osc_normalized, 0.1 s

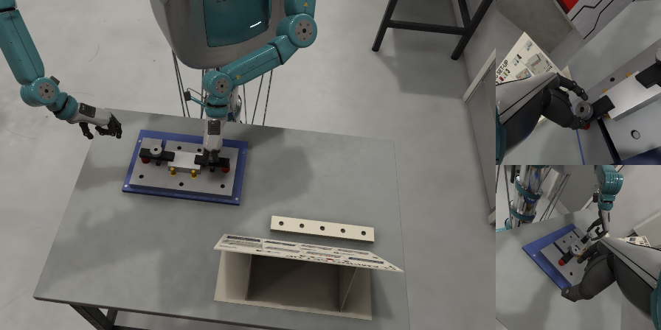R 211 -458 182, 0 0 -100, 40 92 0, 41, tips 15 8 124, 15 85 125, 6 43 74. L 358 -196 111, 0 0 -100, -90 44 0, 17, tips -1 -23 125, 31 -66 126, 7 -45 70. Base. Camera 1033 -456 1180, -47 27 -84, 44 90 4

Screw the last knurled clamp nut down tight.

[0.000, 0.000, 0.000, 0.000, 0.000, 0.000, 0.14, 0.000, 0.000, 0.000, 0.000, 0.000, 0.000, 0.000, 0.000, 0.000, 0.000, 0.000, 0.000, 0.000, 0.000, 0.000, 0.45, 0.029, 0.005, -0.005, -0.029, 0.004, -0.006, 0.000, 0.000, 0.000, 0.000, 0.000, 0.000]
